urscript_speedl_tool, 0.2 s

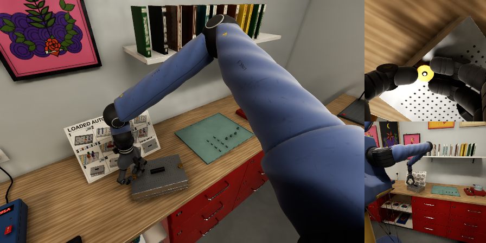R -231 684 493, 0 100 0, 50 0 86, 13, tips 0 -21 158, 15 15 160, -15 15 161. Base. Camera 756, 0 59 81, 100 0 0

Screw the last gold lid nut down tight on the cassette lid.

speedl(in_tool([0.000, 0.000, 0.000, 0.01, 0.00, 1.90]), a=5)
rq_move(255)
set_thumb([0.000, 0.015, -0.015])
set_index([0.000, -0.015, -0.010])
set_middle([0.000, -0.015, -0.010])
set_base([0.000, 0.000, 0.00])
